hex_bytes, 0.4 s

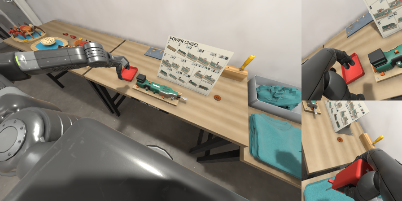R 645 329 55, -2 100 5, -28 -5 96, 29, tips 11 25 124, 22 68 127, 5 70 127, -12 54 120, -28 61 108. L -153 411 461, 3 99 10, -29 11 -95, 66, tips 15 -6 124, 24 -87 126, 6 -87 125, -10 -40 66, -22 -40 59. Base. Head 26 57. Camera 615, 0 84 54, 100 0 0

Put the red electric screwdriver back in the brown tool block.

7D4801817804807800DA18008008008008008008008008008008008008008008008207E98037F97FD8004F1800800800800800800800800800800800800800800800BD46DDA7C800800
